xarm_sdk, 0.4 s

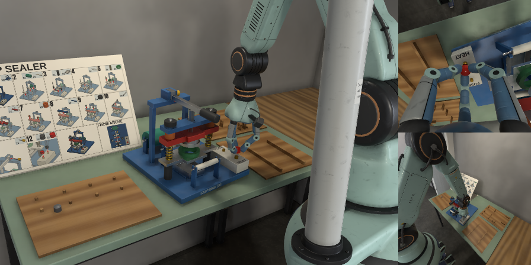R 349 -34 86, 0 0 -100, 71 70 0, 14, tips 0 -14 146, 14 8 146, -12 7 146. Base. Camera -325 650 571, 71 -57 -43, -60 -80 7
arm.set_servo_cartesian([349.0, -34.4, 86.2, -179.8, -0.1, 134.6])
arm.set_gripper_position(81)
arm.move_thumb(0.0, -13.9, 145.7)
arm.move_index(14.3, 8.5, 146.1)
arm.move_middle(-11.8, 7.2, 145.6)
base.move(0.0, 0.0, 0.0)

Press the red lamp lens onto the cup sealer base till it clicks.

arm.set_servo_cartesian([349.0, -34.7, 83.4, -179.9, 0.0, 134.6])
arm.set_gripper_position(0)
arm.move_thumb(1.0, 0.1, 138.7)
arm.move_index(-6.4, -2.8, 133.2)
arm.move_middle(6.1, -2.0, 134.6)
base.move(0.1, 0.0, 0.0)
